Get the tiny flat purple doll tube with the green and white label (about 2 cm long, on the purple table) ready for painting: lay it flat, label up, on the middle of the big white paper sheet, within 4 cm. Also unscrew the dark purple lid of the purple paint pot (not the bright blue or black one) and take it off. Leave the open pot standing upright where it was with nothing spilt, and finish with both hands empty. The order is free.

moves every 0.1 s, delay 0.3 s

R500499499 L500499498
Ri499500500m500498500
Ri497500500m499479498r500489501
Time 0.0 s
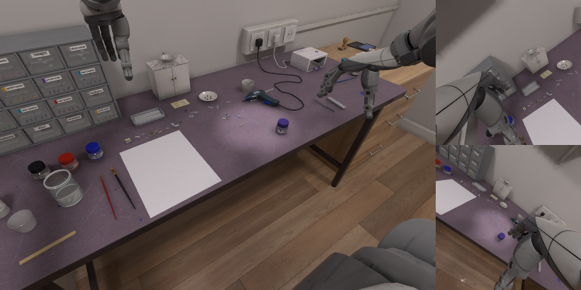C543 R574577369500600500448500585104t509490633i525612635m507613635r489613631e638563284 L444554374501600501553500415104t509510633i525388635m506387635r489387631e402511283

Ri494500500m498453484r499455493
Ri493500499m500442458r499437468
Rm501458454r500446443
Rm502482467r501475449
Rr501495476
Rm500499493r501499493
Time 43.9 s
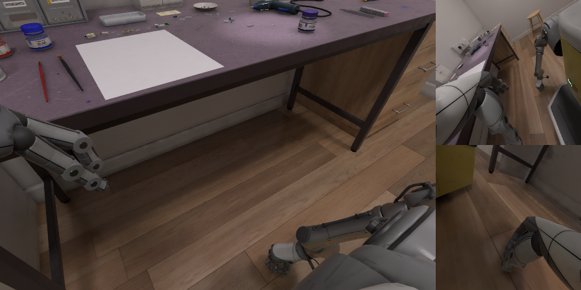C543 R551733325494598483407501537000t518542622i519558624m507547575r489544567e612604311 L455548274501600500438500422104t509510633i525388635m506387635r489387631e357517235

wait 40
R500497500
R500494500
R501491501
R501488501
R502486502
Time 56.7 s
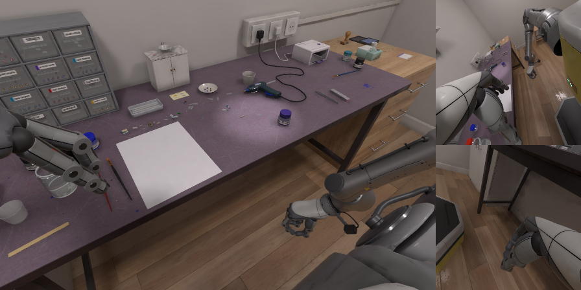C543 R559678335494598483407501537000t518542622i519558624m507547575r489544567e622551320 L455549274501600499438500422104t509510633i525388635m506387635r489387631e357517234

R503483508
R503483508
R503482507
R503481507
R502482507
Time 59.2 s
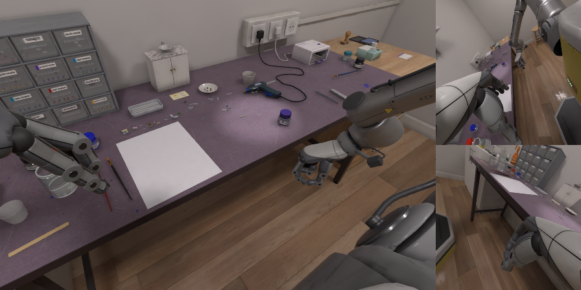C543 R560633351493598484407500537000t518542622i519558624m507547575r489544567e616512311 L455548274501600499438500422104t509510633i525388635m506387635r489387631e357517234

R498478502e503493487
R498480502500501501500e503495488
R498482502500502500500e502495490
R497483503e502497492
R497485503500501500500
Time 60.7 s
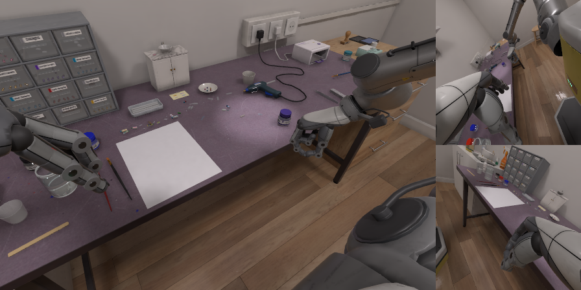C543 R555611357492598484411500545000t518542622i519558624m507547575r489544567e617504300 L455548274501600500438500422104t509510633i525388635m506387635r489387631e357517234

R481497506500503500500
R480497506500503500500
R479497507501503500500
R479497507501503501500
R480497505501502501500e494502512
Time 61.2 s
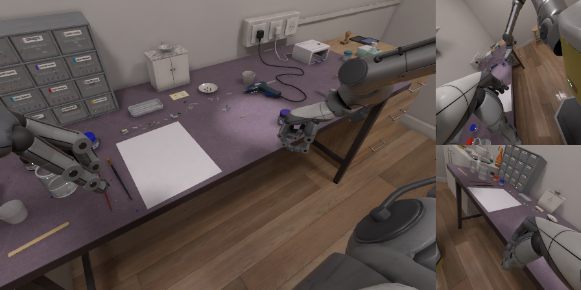C543 R546609361492598484413501550000t518542622i519558624m507547575r489544567e616506304 L455548274501600500438500422104t509510633i525388635m506387635r489387631e357517234

R483498504501502501500
R487499503501502500500
R490498502
R495498500
hold
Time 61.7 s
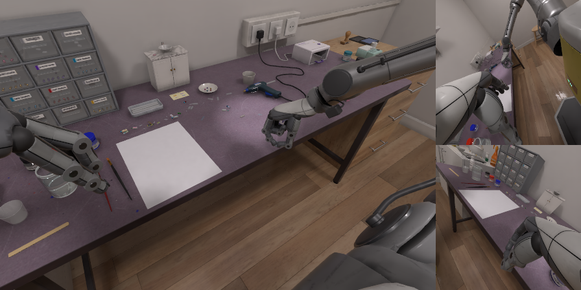C543 R536609365491598485415500553000t518542622i519558624m507547575r489544567e613507310 L455548274501600500438500422104t509510633i525388635m506387635r489387631e357517234

R500499499
hold
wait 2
Re505508500
hold
R498499499e506509501
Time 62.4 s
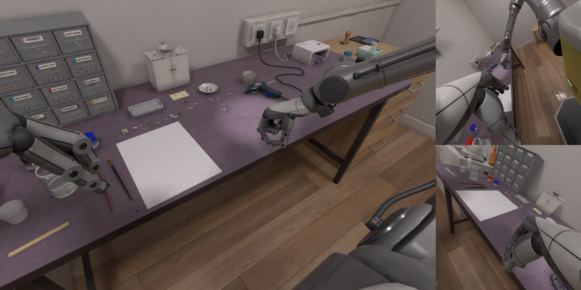C543 R534609366490598485416500554000t518542622i519558624m507547575r489544567e612508311 L455548274501600500438500422104t509510633i525388635m506387635r489387631e357517234

R496499499500501500500e503507502
R492499499500502500500
R489499499500502500500
R486499498500502500500
R483499498500503500500
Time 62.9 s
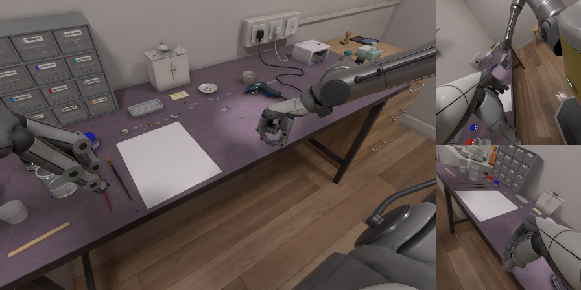C543 R533609366490598485416500554000t518542622i519558624m507547575r489544567e614510311 L455548274501600500438500422104t509510633i525388635m506387635r489387631e357517234

R481499498500504500500
R480499499
R481499499500503501500
R481500499501504501500
R481499498501504500500
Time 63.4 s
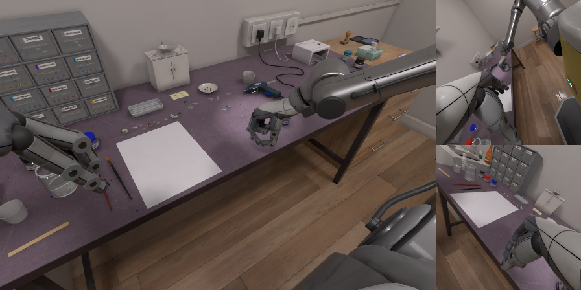C543 R525608365490598485419501558000t518542622i519558624m507547575r489544567e615515314 L455548274501600500438500422104t509510633i525388635m506387635r489387631e357517234

R480499498501503500500
R480499499500503500500
R481500499500503500500
R481500499500503500500
R481500498500504500500
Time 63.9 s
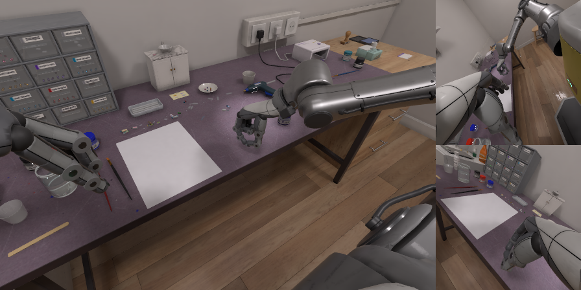C543 R515609366489598486422500563000t518542622i519558624m507547575r489544567e619535320 L455548274501600500438500422104t509510633i525388635m506387635r489387631e357517234

R481500498501504500500
R481500499501503501500
R481500499500503500500
R481500499500503500500
R481500498500503500500
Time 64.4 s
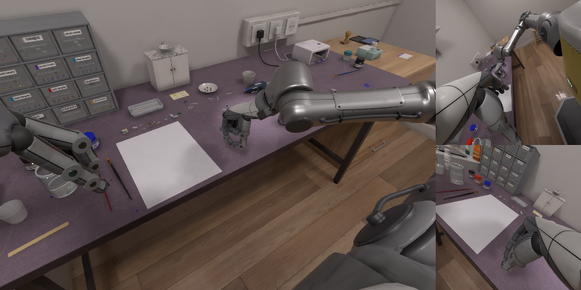C543 R506609366488598487427500568000t518542622i519558624m507547575r489544567e616554327 L455548274501600500438500422104t509510633i525388635m506387635r489387631e357517234

R481501498500503500500
R482500498501504500500
R482500498501504500500
R482500498500503500500
R482501498500503500500
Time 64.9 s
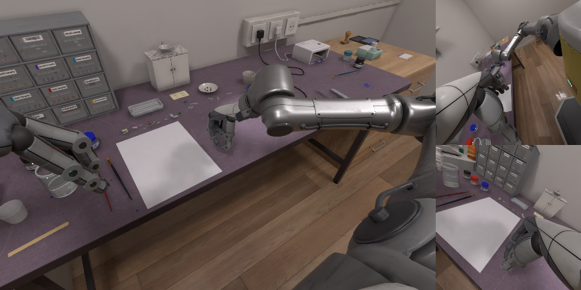C543 R496610366487598487430501572000t518542622i519558624m507547575r489544567e608566335 L455548274501600500438500422104t509510633i525388635m506387635r489387631e357517234

R482501499500503500500
R482502499500503500500
R482501499501503500500
R482501499501504500500
R482501499500504500500
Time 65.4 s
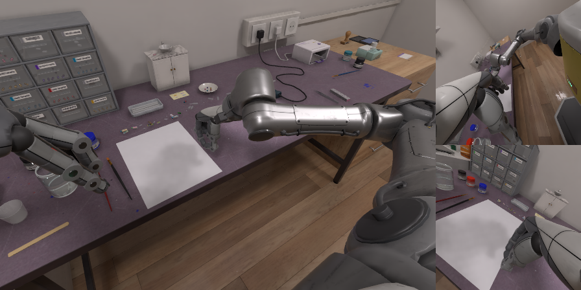C543 R487611365487598488435501576000t518542622i519558624m507547575r489544567e599575340 L455548274501600500438500422104t509510633i525388635m506387635r489387631e357517234

R481502498500503500500
R481502498500503500500
R482501499501503500500
R483501499501503501500
R483502499500503501500
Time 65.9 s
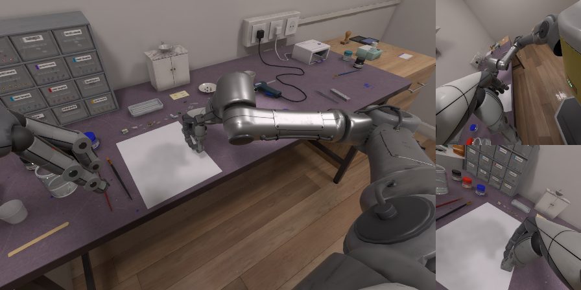C543 R478612366486598489440501580000t518542622i519558624m507547575r489544567e588582345 L455548274501600500438500422104t509510633i525388635m506387635r489387631e357517234

R483503499500503500500
R483504499500503500500
R483506498
R483507498501502500500
R484507498501502500500
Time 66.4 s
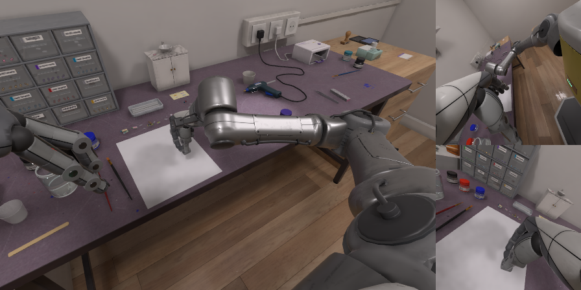C543 R469613366485598489444500583000t518542622i519558624m507547575r489544567e578587349 L455548274501600500438500422104t509510633i525388635m506387635r489387631e357517234

R487506498501502500500
R490505499
R493503499500501500500
R496501499
hold
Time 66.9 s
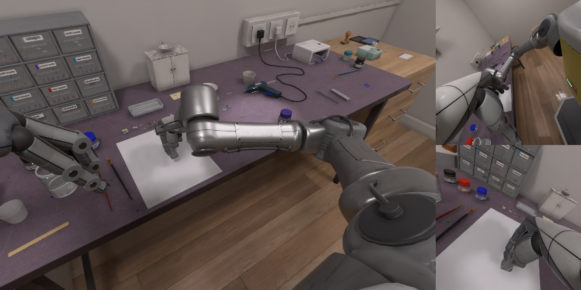C543 R461617365485598490447500585000t518542622i519558624m507547575r489544567e569592350 L455548274501600500438500422104t509510633i525388635m506387635r489387631e357517234

hold
hold
R500500499
R500501499
R501502499
R501502499
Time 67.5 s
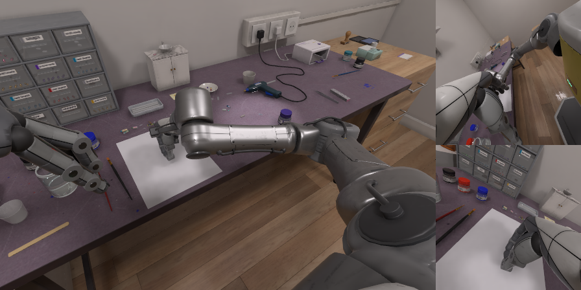C543 R459618365485598490448500585000t518542622i519558624m507547575r489544567e566593350 L455548274501600500438500422104t509510633i525388635m506387635r489387631e357517234

R500502499
R500502499
hold
R500501499
hold
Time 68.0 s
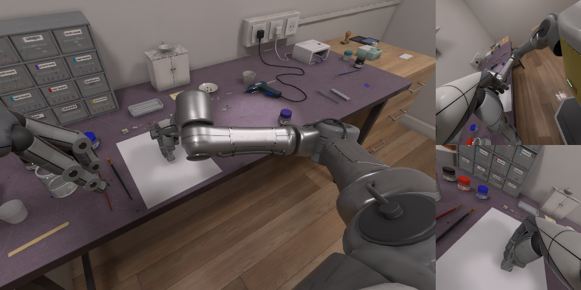C543 R459620365485598490448500585000t518542622i519558624m507547575r489544567e567594350 L455548274501600500438500422104t509510633i525388635m506387635r489387631e357517234

R500501499
hold
hold
R500500499
R500501500
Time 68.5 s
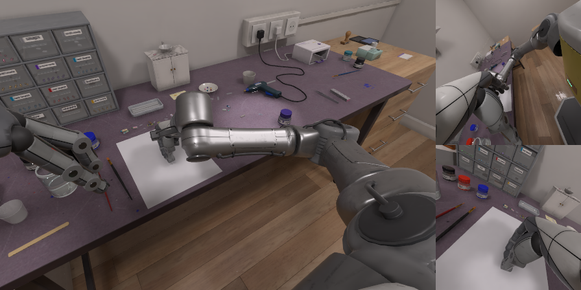C543 R459620365485598490448500585000t518542622i519558624m507547575r489544567e567594350 L455548274501600500438500422104t509510633i525388635m506387635r489387631e357517234

hold
R501501499
hold
R500499499
hold
